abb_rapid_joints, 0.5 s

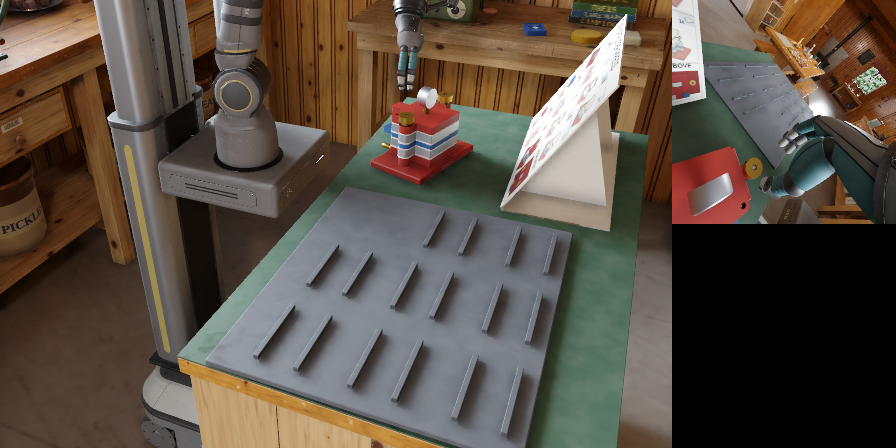R joints -15 -1 11 102 -35 91 111, 395 51 195, 0 0 -100, 16 -99 0, 45, tips 12 10 104, 18 68 105, 3 68 106. Torso joints 489. Base. Camera 728 -1112 657, -32 77 -55, 92 38 -1
MoveAbsJ [-15.1,-0.8,11.4,102.3,-34.9,90.9,110.8], vmax, fine, tool0;
g_MoveTo 45.3;
Set_thumb [12.2,10.2,104.5];
Set_index [18.0,68.0,105.2];
Set_middle [3.2,68.1,105.7];
Set_torso [488.9];
Set_base [0.0,0.0,0.0];

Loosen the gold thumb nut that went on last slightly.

MoveAbsJ [-14.0,10.3,9.2,93.4,-27.5,103.0,135.1], vmax, fine, tool0;
g_MoveTo 45.0;
Set_thumb [12.2,10.1,104.6];
Set_index [17.9,68.3,105.3];
Set_middle [3.1,68.0,105.7];
